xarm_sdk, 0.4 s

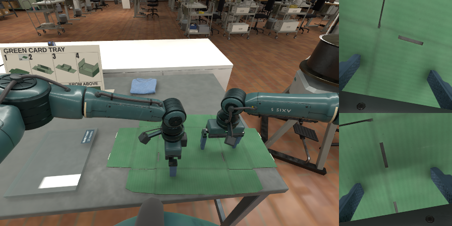R 443 -226 15, 1 0 -100, 5 100 0, 110. L 410 -45 15, 0 0 -100, 100 -5 0, 110. Base. Head -6 41. Camera 112 -7 485, 75 -8 -66, -10 -100 0
right.set_servo_cartesian([443.1, -226.1, 15.1, 180.0, 0.7, 177.3])
right.set_gripper_position(848)
left.set_servo_cartesian([409.5, -45.4, 15.0, 179.9, 0.1, 87.0])
left.set_gripper_position(848)
base.move(0.0, 0.0, 0.0)
head.move(-5.7, 41.3)

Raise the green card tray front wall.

right.set_servo_cartesian([424.1, -232.2, 8.1, 179.9, 0.1, 179.4])
right.set_gripper_position(850)
left.set_servo_cartesian([385.3, -52.0, 9.0, 180.0, 0.0, 89.7])
left.set_gripper_position(850)
base.move(-0.1, 0.1, 0.0)
